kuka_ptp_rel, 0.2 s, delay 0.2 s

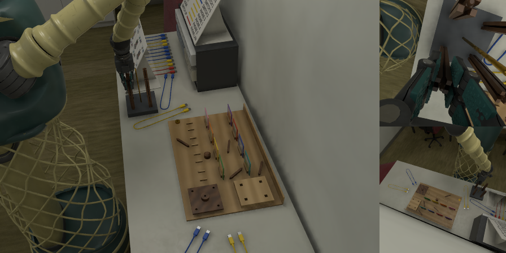R joints 120 -4 45 125 -85 -36 29, 447 112 1001, -1 -1 -100, 100 -9 -1, 17. Torso joints 837. Base. Camera 367 -1327 2068, 17 70 -70, 96 -29 -5

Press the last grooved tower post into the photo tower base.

PTP_REL {A1 -0.80, A2 -0.19, A3 -0.27, A4 -0.32, A5 -0.97, A6 -0.04, A7 0.63}
GRIP(0.1)
